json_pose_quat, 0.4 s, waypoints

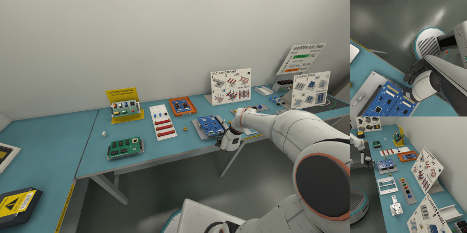R 563 44 52, 63 40 -67, -57 -35 -74, 17, tips 21 48 176, 33 86 178, 9 85 178, -14 57 94, -30 56 84. Base. Head 18 42. Camera 21 182 667, 70 23 -67, 31 -95 0
{"arm": {"position": [0.563, 0.044, 0.052], "rotation": [0.356, -0.799, 0.443, -0.195], "gripper": 0.017, "thumb": [0.021, 0.048, 0.176], "index": [0.033, 0.086, 0.178], "middle": [0.009, 0.085, 0.178], "ring": [-0.014, 0.057, 0.094], "little": [-0.030, 0.056, 0.084]}, "base": [0.000, 0.000, 0.000], "head": [0.316, 0.735]}

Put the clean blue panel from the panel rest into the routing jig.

{"arm": {"position": [0.597, 0.070, 0.047], "rotation": [0.382, -0.791, 0.446, -0.171], "thumb": [0.021, 0.047, 0.177], "middle": [0.009, 0.086, 0.179]}}
